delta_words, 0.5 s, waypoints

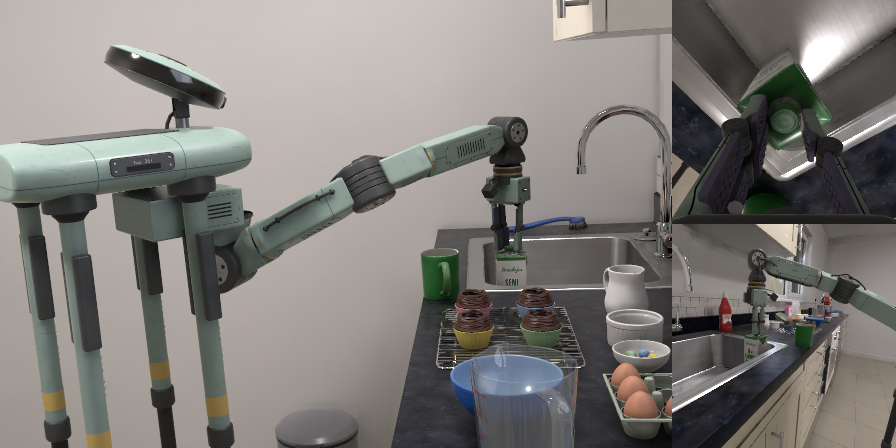R 362 405 1809, 0 100 0, 70 0 -72, 29. Camera 485, -1 18 98, 100 7 0

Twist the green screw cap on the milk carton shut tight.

R right 0 tipaway 0 open 11
